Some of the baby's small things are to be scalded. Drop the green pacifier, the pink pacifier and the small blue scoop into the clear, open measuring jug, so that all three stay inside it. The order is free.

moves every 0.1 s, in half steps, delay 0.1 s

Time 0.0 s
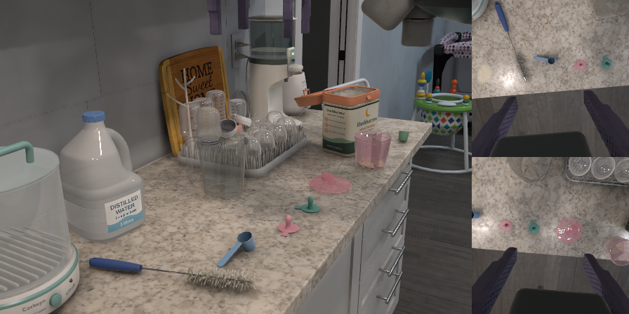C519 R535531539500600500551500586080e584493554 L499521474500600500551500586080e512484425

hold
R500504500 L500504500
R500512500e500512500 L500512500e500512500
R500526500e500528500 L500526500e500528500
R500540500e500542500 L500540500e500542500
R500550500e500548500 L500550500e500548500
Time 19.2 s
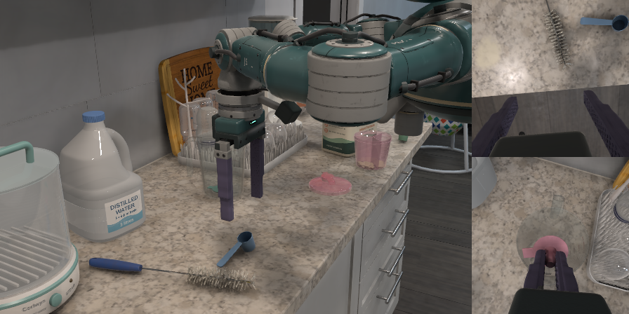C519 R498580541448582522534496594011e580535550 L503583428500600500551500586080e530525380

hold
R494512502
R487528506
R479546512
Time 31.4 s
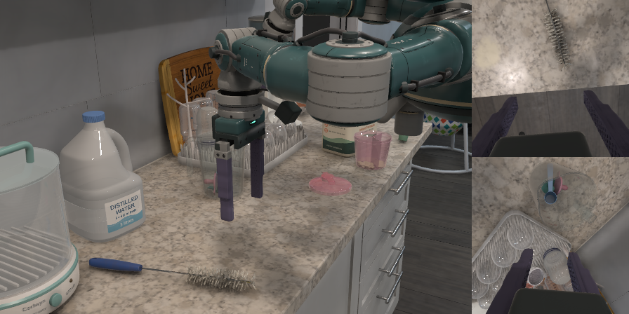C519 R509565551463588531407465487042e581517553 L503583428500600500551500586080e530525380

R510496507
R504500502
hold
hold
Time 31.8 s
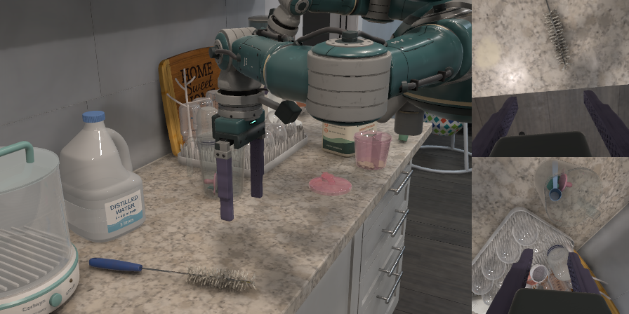C519 R511564553463588531407466487042e584517555 L503583428500600500551500586080e530525380

hold
hold
hold
hold
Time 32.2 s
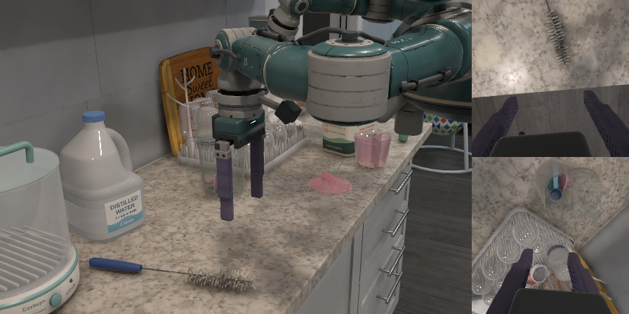C519 R511564553464588531407466487042e584517555 L503583428500600500551500586080e530525380

hold
hold
hold
hold
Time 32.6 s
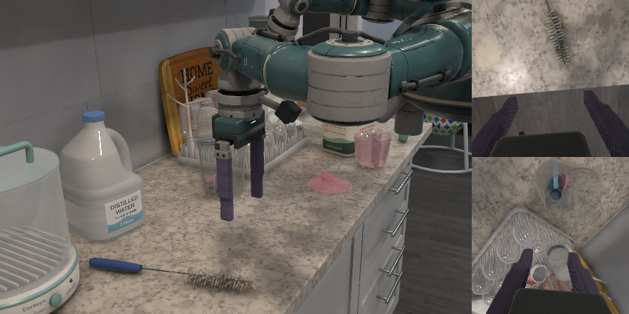C519 R511564553464588531407466487042e584517555 L503583428500600500551500586080e530525380

done
